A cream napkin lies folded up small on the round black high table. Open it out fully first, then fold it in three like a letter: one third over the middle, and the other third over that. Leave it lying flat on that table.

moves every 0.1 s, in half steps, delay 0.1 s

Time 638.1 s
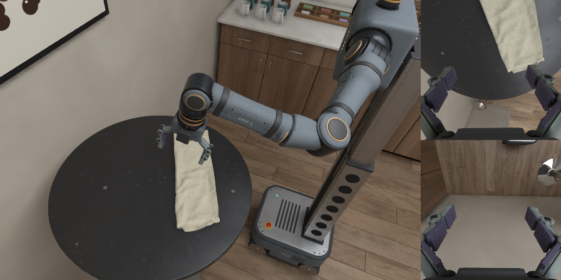C547 R594623596500600500462500407106e673551580 L490658385481598506594520471106e578627376

hold
hold
hold
hold
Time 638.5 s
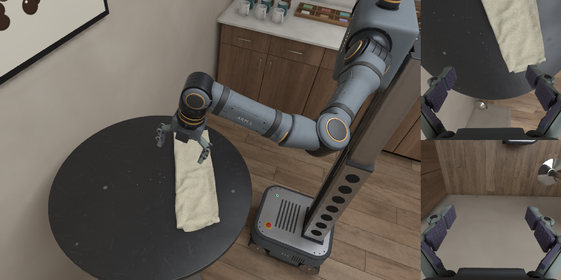C547 R594623596500600500462500407106e673551580 L489658385480598506594520471106e578627376

hold
hold
hold
hold
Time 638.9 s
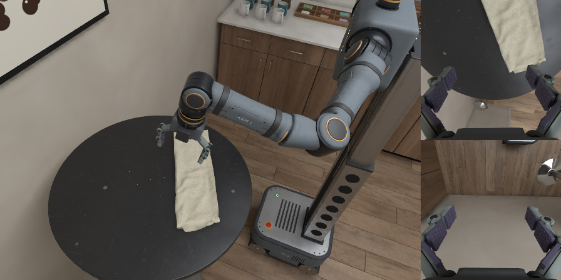C547 R594623596500600500462500407106e673551580 L489658385481598506594520471106e578627376

hold
hold
hold
hold
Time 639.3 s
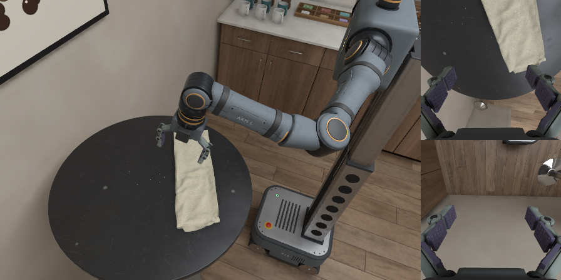C547 R594623596500600500462500407106e673551580 L489658385481598506594520471106e578627376

hold
